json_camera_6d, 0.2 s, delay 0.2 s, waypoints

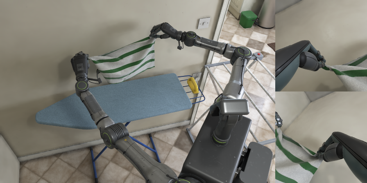R 100 -372 1677, -79 15 60, -50 -71 -50, 0, tips 16 50 149, 25 62 150, 4 63 149, -15 55 143, -32 59 130. L -307 -206 1517, -2 -41 91, 20 89 40, 0, tips 17 -49 148, 27 -61 150, 4 -59 150, -15 -57 145, -32 -60 130. Camera 2313, 1 -68 -74
{"right": {"position": [0.100, -0.372, 1.677], "rotation": [-0.350, 0.692, -0.632, -0.504, -0.707, -0.495], "gripper": 0.000, "thumb": [0.016, 0.050, 0.149], "index": [0.025, 0.062, 0.150], "middle": [0.004, 0.063, 0.149], "ring": [-0.015, 0.055, 0.143], "little": [-0.032, 0.059, 0.130]}, "left": {"position": [-0.307, -0.206, 1.517], "rotation": [0.979, -0.193, -0.069, 0.204, 0.894, 0.400], "gripper": 0.000, "thumb": [0.017, -0.049, 0.148], "index": [0.027, -0.061, 0.150], "middle": [0.004, -0.059, 0.150], "ring": [-0.015, -0.057, 0.145], "little": [-0.032, -0.060, 0.130]}}

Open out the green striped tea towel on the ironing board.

{"right": {"position": [0.110, -0.378, 1.695], "rotation": [-0.286, 0.709, -0.645, -0.498, -0.685, -0.531], "gripper": 0.000, "thumb": [0.020, 0.069, 0.142], "index": [0.024, 0.050, 0.146], "middle": [0.005, 0.059, 0.147], "ring": [-0.015, 0.056, 0.143], "little": [-0.033, 0.059, 0.130]}, "left": {"position": [-0.308, -0.205, 1.531], "rotation": [0.968, -0.242, -0.065, 0.248, 0.890, 0.383], "gripper": 0.000, "thumb": [0.020, -0.067, 0.142], "index": [0.024, -0.048, 0.146], "middle": [0.005, -0.052, 0.147], "ring": [-0.015, -0.058, 0.145], "little": [-0.032, -0.060, 0.130]}}
